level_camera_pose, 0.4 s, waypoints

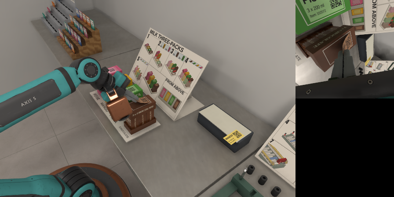R -50 529 630, 69 70 21, 59 -70 40, 0. Base. Camera 694, 0 64 77, 100 0 0
R487632408569570521559430540000 B500500500

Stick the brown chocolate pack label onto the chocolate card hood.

R487634407564575518563436543002
